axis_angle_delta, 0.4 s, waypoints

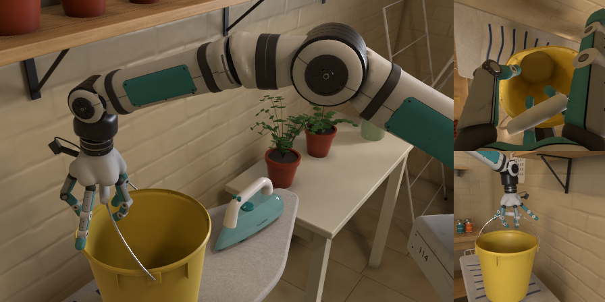R 730 -297 1201, 8 -7 -99, -99 -12 -7, 58, tips 0 -37 147, 111 -36 131, 22 30 147, -21 30 147, -112 -36 130. Camera 581 480 1774, -12 -86 -50, -99 12 2

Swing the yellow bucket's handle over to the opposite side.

position: 2.7 0.2 -5.0; rotation: 0.99 0.14 0.07 3.1; gripper: 5.8; index: 0.1 -0.1 -0.1; middle: 0.0 0.0 0.0; ring: 0.0 0.0 0.0; little: -0.2 -0.1 -0.2
